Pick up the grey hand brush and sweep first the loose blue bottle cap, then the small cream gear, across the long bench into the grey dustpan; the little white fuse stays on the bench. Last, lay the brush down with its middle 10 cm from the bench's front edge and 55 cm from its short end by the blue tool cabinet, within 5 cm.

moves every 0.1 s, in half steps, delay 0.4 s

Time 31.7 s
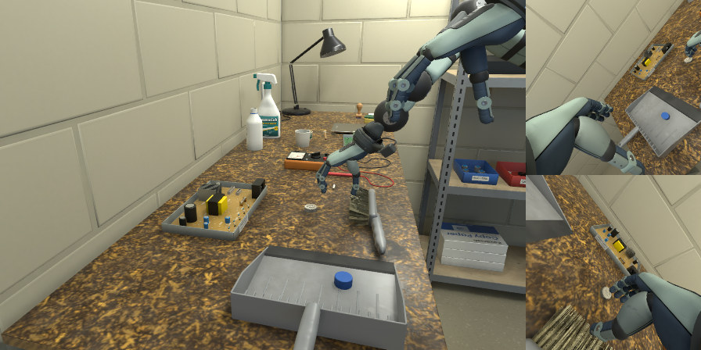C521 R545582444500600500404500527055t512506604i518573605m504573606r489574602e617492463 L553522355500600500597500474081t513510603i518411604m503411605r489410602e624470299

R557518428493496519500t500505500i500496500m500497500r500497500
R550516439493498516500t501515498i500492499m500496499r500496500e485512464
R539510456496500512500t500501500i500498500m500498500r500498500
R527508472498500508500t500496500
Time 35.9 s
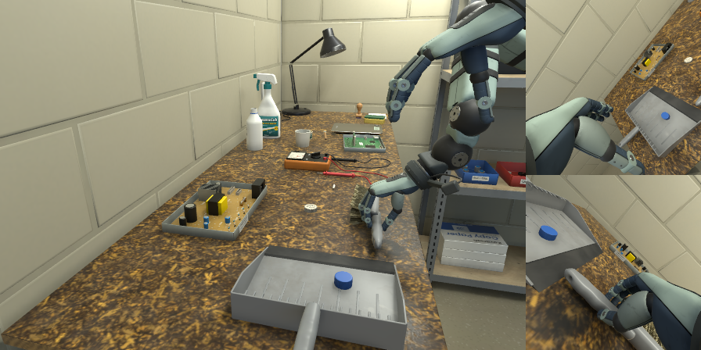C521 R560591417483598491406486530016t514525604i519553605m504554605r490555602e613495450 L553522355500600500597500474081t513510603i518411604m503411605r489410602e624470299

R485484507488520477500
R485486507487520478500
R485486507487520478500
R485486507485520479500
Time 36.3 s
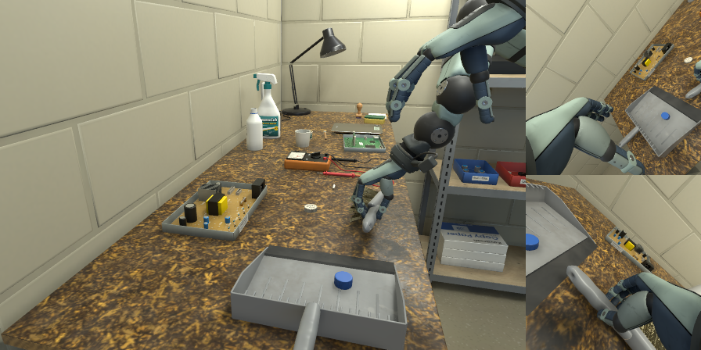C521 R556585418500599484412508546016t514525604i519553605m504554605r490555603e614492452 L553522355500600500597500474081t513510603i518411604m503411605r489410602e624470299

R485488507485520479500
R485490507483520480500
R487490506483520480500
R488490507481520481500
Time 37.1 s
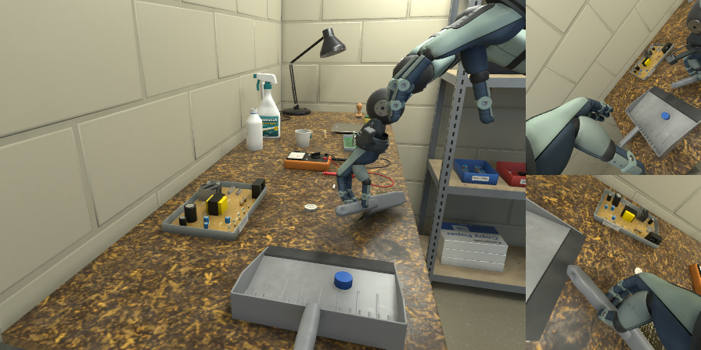C521 R549581419521589459435544562016t514525604i519553605m504554605r490555603e612497452 L553522355500600500597500474081t513510603i518411604m503411605r489410602e624470299

R488496507479520485500
R489496509479520485500
R490496506477520486500
R490498506476520487500
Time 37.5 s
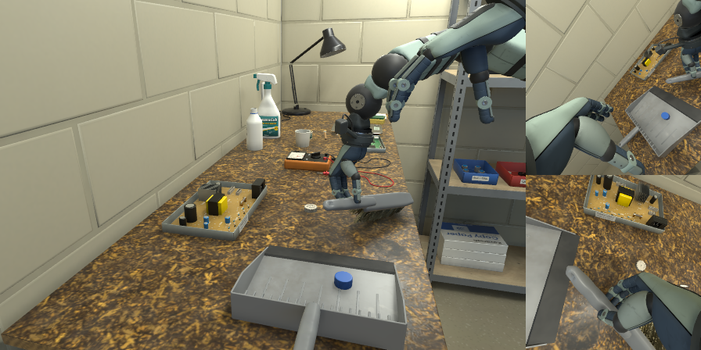C521 R546580420524579443451560563016t513525604i519552605m504554605r490555603e610502451 L553522355500600500597500474081t513510603i518411604m503411605r489410602e624470299

R491500508477520488500
R492500507475520489500
R492500507475520489500
R492502507475522489500
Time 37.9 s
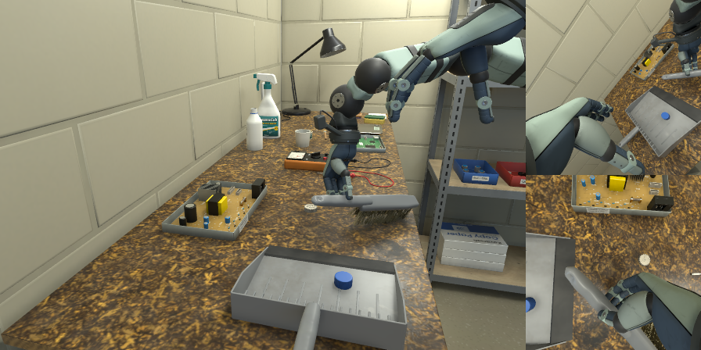C521 R542579420521565427467575557016t513525604i519552605m504554605r490556603e608508449 L553522355500600500597500474081t513510603i518411604m503411605r489410602e624470299

R492504507474522492500
R492504507473520493500
R492504507473520493500e500538507
R494504506474522495500e501534509
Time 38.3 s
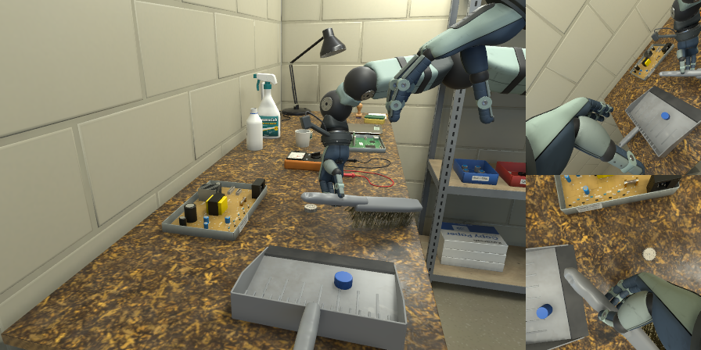C521 R539579421514549414481587546016t512525604i519552605m504554605r490556603e607515449 L553522355500600500597500474081t513510603i518411604m503411605r489410602e624470299

R493506504475520497500
R495504503479516496500
R499502503485512498500
R504498502490508499500
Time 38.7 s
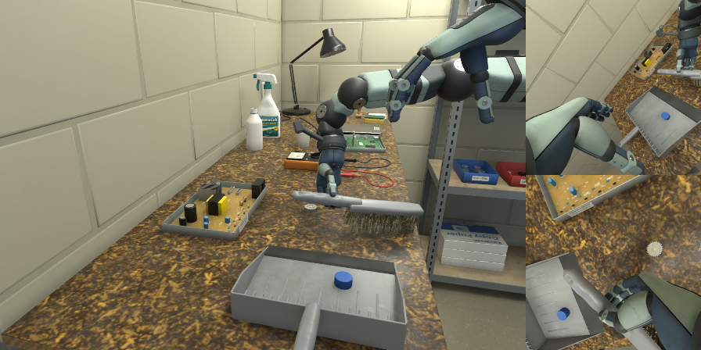C521 R535580422499528404493596528016t512524604i519552605m504554605r490556603e607524452 L553522355500600500597500474081t513510603i518411604m503411605r489410602e624470299

hold
Rt507538479
hold
hold
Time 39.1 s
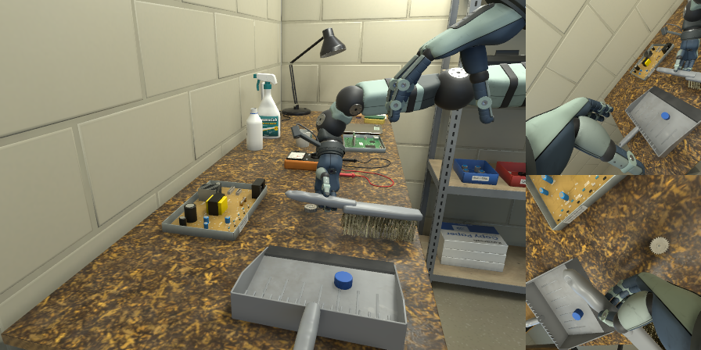C521 R533580422491517402496598517016t512524604i519552605m504554605r490556603e607527454 L553522355500600500597500474081t513510603i518411604m503411605r489410602e624470299

hold
hold
R510496501
hold
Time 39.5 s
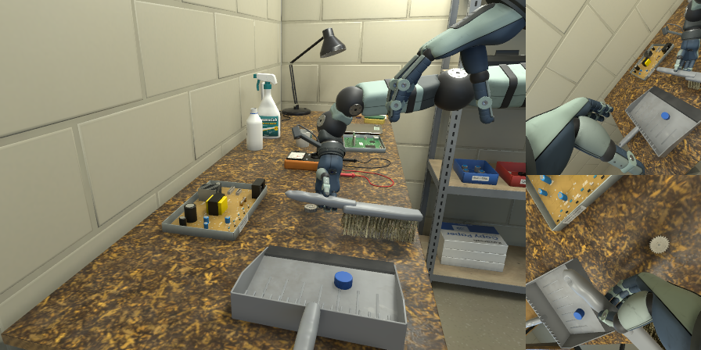C521 R533580422490516402496599516016t512524604i519552605m504554605r490556603e607528454 L553522355500600500597500474081t513510603i518411604m503411605r489410602e624470299

hold
R509498499
hold
R507500503t508538479
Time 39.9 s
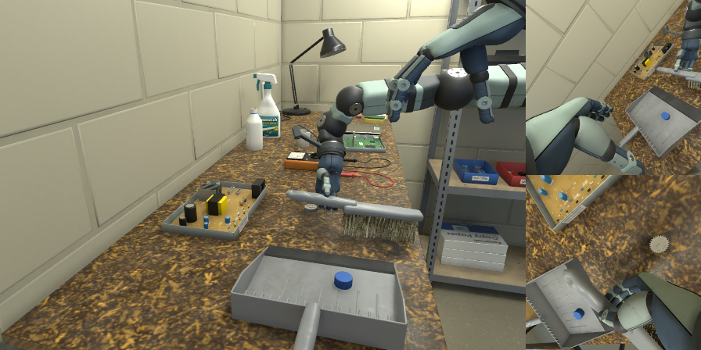C521 R533580422490516402496599517016t512524604i519552605m504554605r490556603e607528454 L553522355500600500597500474081t513510603i518411604m503411605r489410602e624470299

R504504507499502494500
R503508510498506492500
R503510510498506492500
R503510512498506492500
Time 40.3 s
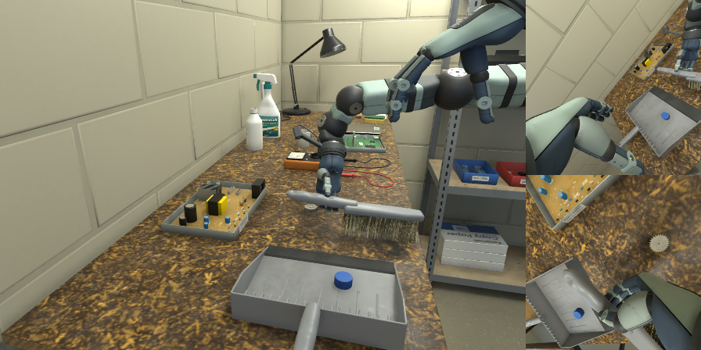C521 R534580422490516402496599516016t512524604i519552605m504554605r490556603e607528455 L553522355500600500597500474081t513510603i518411604m503411605r489410602e624470299

R505508511497506490500
R505506509498504492500
hold
hold
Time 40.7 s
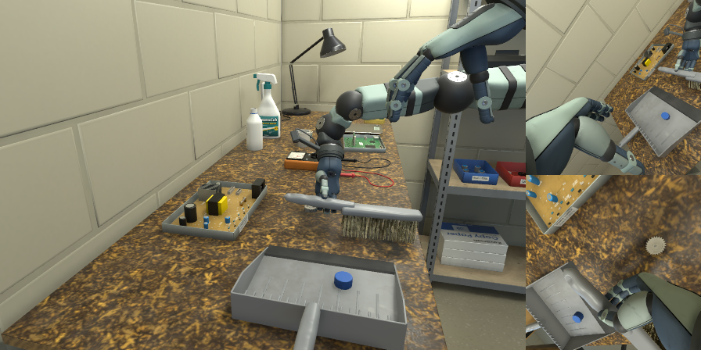C521 R533583424487515402502599515016t513524604i519552605m504554605r490556602e607530454 L553522355500600500597500474081t513510603i518411604m503411605r489410602e624470299

hold
R507498500
hold
R507500500
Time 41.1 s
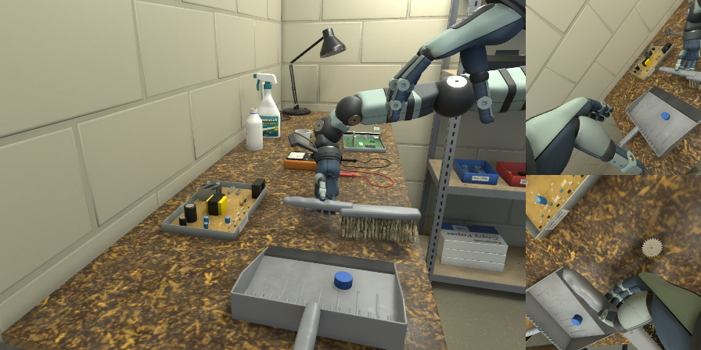C521 R532584426486515402505599514016t513524604i519552605m504554605r490556602e608532454 L553522355500600500597500474081t513510603i518411604m503411605r489410602e624470299

R507502500
R507502500
R507500500
R507500500t508538479
R507502500
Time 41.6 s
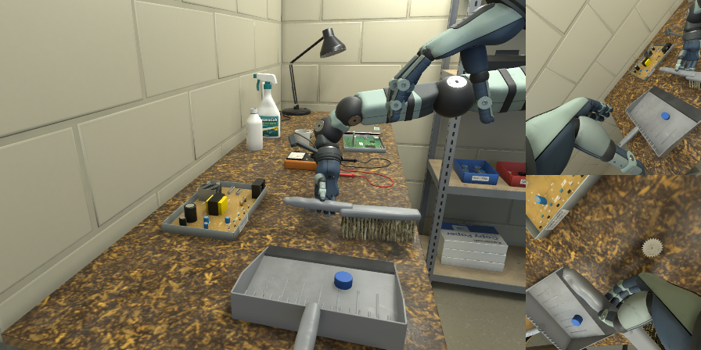C521 R532584425486515402505599514016t513524604i519552605m504554605r490556602e608532454 L553522355500600500597500474081t513510603i518411604m503411605r489410602e624470299

R507502500
R507502500
R507496500
R507496500
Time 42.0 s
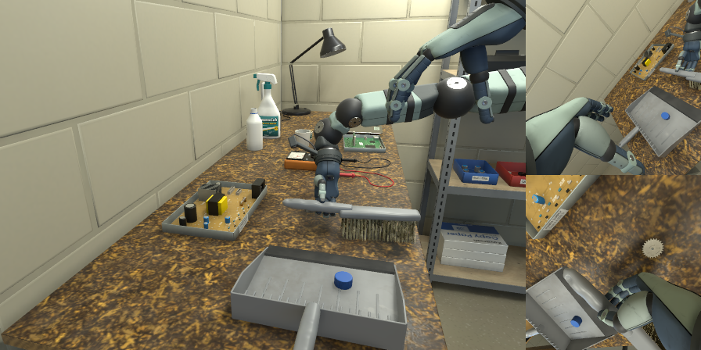C521 R532585425486515402505599514016t513524604i519552605m504554605r490556602e608532454 L553522355500600500597500474081t513510603i518411604m503411605r489410602e624470299

hold
hold
hold
hold
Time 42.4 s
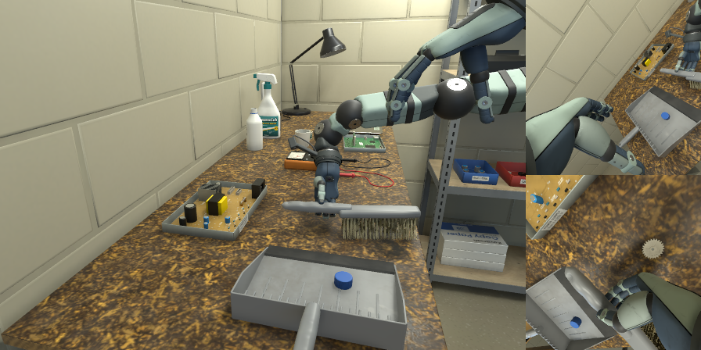C521 R532586425486515402505599514016t514524604i519552605m504553605r490554602e608533454 L553522355500600500597500474081t513510603i518411604m503411605r489410602e624470299

R511476510
R515460524
R519466547
R526486566
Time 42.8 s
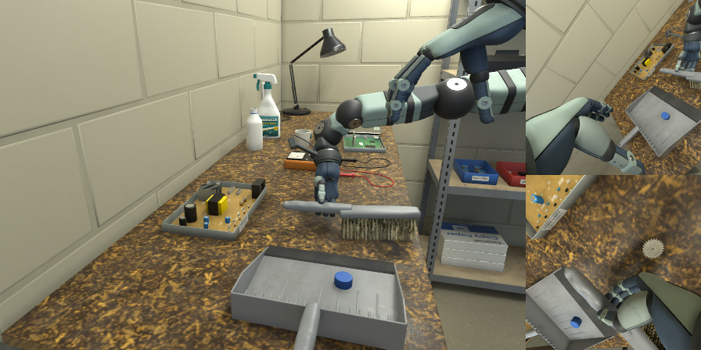C521 R532586425486515402505599514016t514524604i519552605m504553605r490554602e608533454 L553522355500600500597500474081t513510603i518411604m503411605r489410602e624470299

R529496576
R529498578
R527498575e511504533
R524500567e508508525
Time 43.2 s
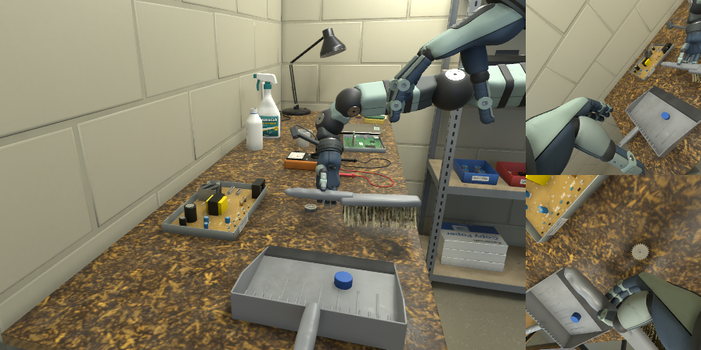C521 R534581432486515402505599514016t514524604i519552605m504553605r490555602e608529458 L553522355500600500597500474081t513510603i518411604m503411605r489410602e624470299

R520512544e508516514
R512522521i497476488r500492497e505522504
R508522505e501522497
R506512499e500514496
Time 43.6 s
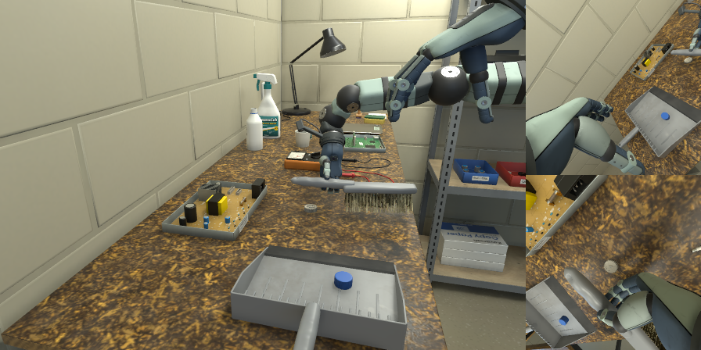C521 R539581449486515402505599514016t514524604i519552605m504553605r490555602e611527468 L553522355500600500597500474081t513510603i518411604m503411605r489410602e624470299

R508504498e500508496
hold
hold
hold
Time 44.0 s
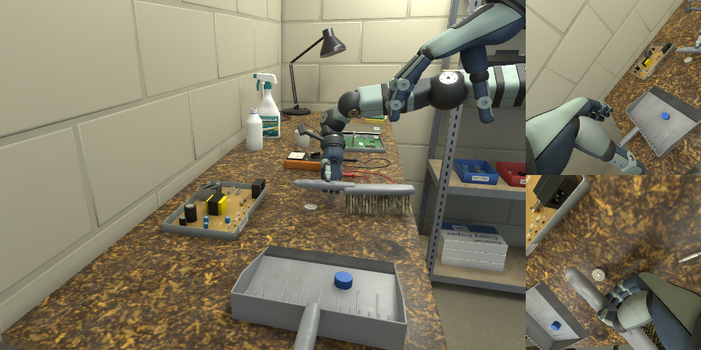C521 R540585453486515402505599514016t514524604i518552605m504553605r490554602e612530470 L553522355500600500597500474081t513510603i518411604m503411605r489410602e624470299

R509498499499502503500
R512498500500502507500
R513496502
R510496501501498502500t504530487i498482493m500492497r500495498
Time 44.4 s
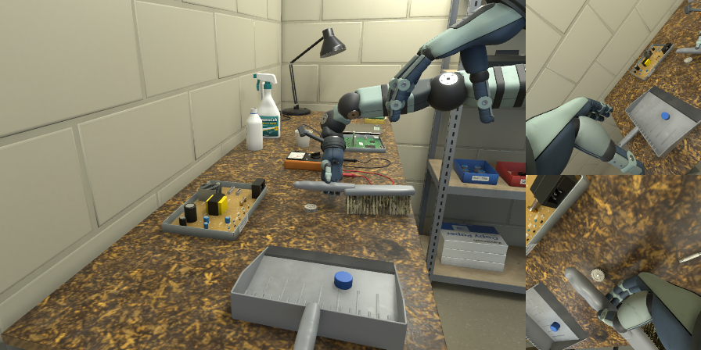C521 R540585453486515402505599514016t514524604i518552605m504553605r490554602e612531470 L553522355500600500597500474081t513510603i518411604m503411605r489410602e624470299

Rt501511497i499494498m500497499r500498499
R505498497500500500500t500499500i501500500m500501500r500501500
Ri501501500
Rt501500500i501501500m500501500r500501500
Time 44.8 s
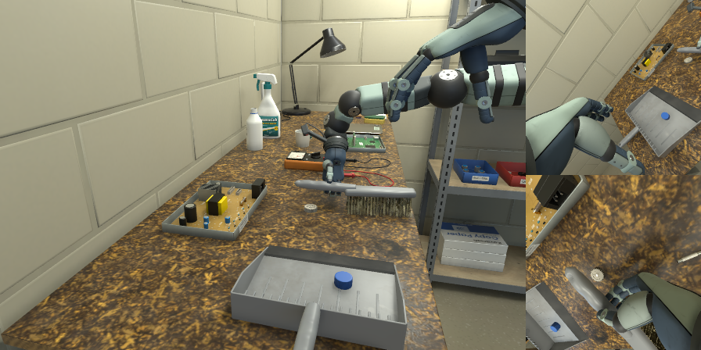C521 R541586454485514402501599514016t514524604i518552605m504553605r490554602e613530472 L553522355500600500597500474081t513510603i518411604m503411605r489410602e624470299

Rt501500500i500501500m500501500r500501500
Rt501498500i500503500m500503500r500503500
Rt500494499i500506500m500506500r500506500
Rt500491499i500509500m500509500r500509500
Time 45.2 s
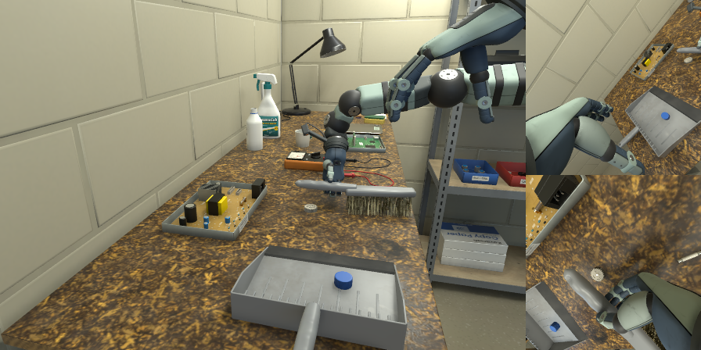C521 R541585454485514402501599514020t513521605i518554605m504555605r490556602e613530472 L553522355500600500597500474081t513510603i518411604m503411605r489410602e624470299

Rt499494500
Rm500504500r500504500
Rt499500500i499502500r500501500
R505498501i499502500m500501500
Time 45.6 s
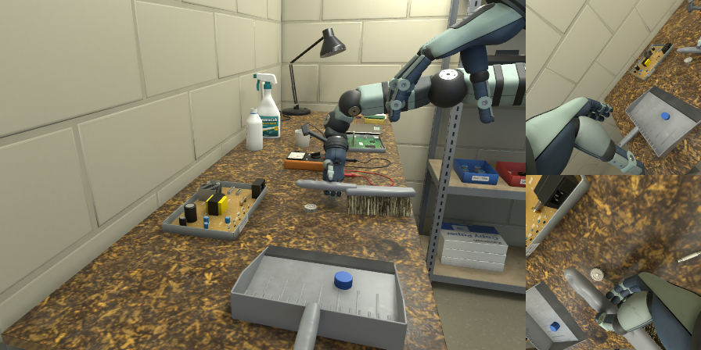C521 R541585454485514402501599514028t514518604i518558605m504559605r490560602e613530472 L553522355500600500597500474081t513510603i518411604m503411605r489410602e624470299

R509494518t500498500i500504500m500503500r500503500
R510490536t500499500i500502500m500501500r500501500
R516486537509500499500t500496500i500504500m500504500r500504500
R521482527520500498500t500498500i500501500m500501500r500501500
R521476508528502497500t500495500i500504500m500504500r500504500
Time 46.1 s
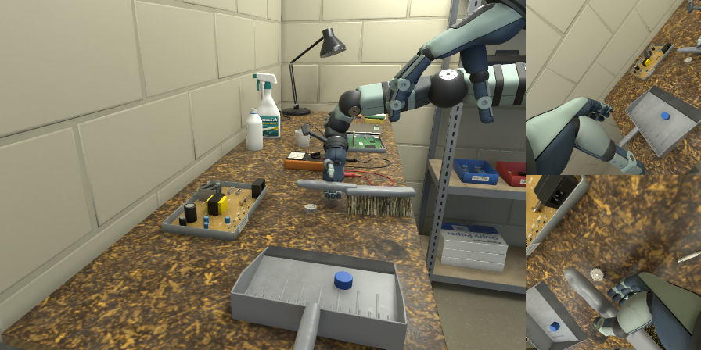C521 R541585454485514402501599514038t513514604i518564605m504565605r490565602e613530472 L553522355500600500597500474081t513510603i518411604m503411605r489410602e624470299

R524476493532500495500t500499500i500501500m500501500r500501500
R525476487535500493500t500496500i500504500m500504500r500504500
R525476487535500493500t500499500i500501500m500501500r500501500
R523474488535500495500t500496500i500504500m500504500r500504500e514454512
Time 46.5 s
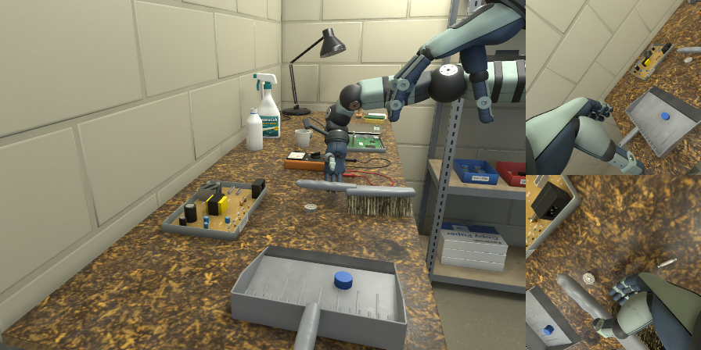C521 R544583461485521403502598521044t512511604i518568606m504568605r490568602e614526475 L553522356500600500597500474081t513510603i518411604m503411605r489410602e624470299

R523476488535500495500t500499500i500501500m500501500r500501500e512454509
R525476487535500495500t500496500i500504500m500504500r500504500e505456492
R522476487535500495500t500499500i500501500m500501500r500501500e498456478
R521480485534500494500t500495500i500504500m500505500r500504500e496454467
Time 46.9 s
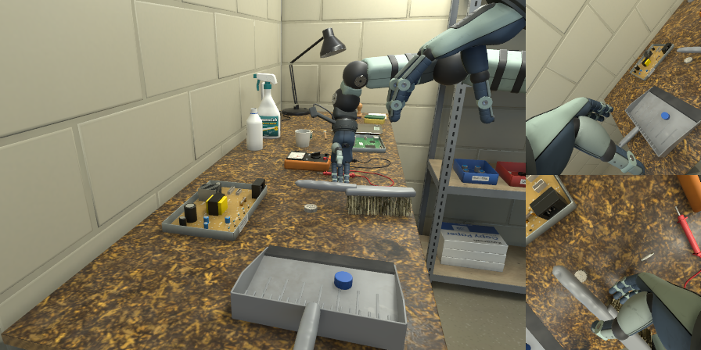C521 R548579459486545412506589544050t512508604i518571606m504571605r489571602e616516479 L553522355500600500597500474081t513510603i518411604m503411605r489410602e624470299

R521484485534500494500t500498500i500501500m500501500r500501500e494454459
R521488485535500495500t500495500i500504500m500504500r500504500e493458453
R521490485535500495500t500498500i500502500m500501500r500502500e492464449
R521494485535500495500t500496500i500505500m500505500r500505500e488472442
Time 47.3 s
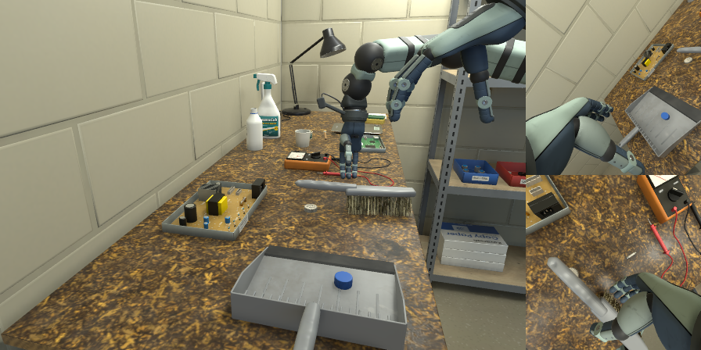C521 R552575457488566426509575566056t512505604i518574606m504574605r489574602e618506479 L553522355500600500597500474081t513510603i518411604m503411605r489410602e624470299

R519496486535500495500t500499500i500502500m500502500r500502500e488474435
R520496483535500495500t500496500i500504500m500504500r500504500e487480428
R520496483534500494500t500498500i500501500m500502500r500502500e488484423
R520498483534500494500t500496500i500503500m500503500r500503500e490490417
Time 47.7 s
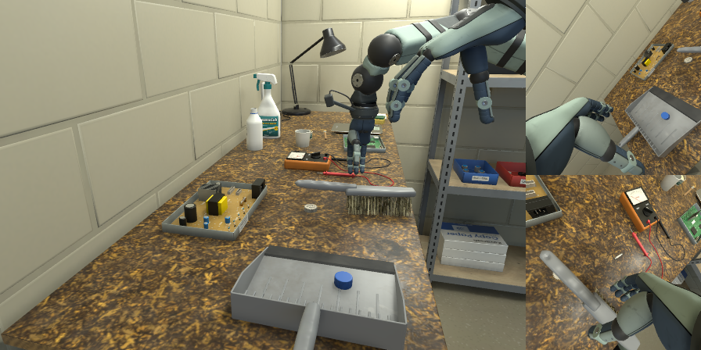C521 R556573455491583445512555583063t512501604i518577606m504577605r489577602e618496471 L553522355500600500597500474081t513510603i518411604m503411605r489410602e624470299

R520498483535502495500t500498500e495494414
R520498483533502496500t500498500i500502500m500503500r500502500e496502416
R519496486530500496500t500498500i500501500r500502500e498506419
R515498491523500495500e500510434
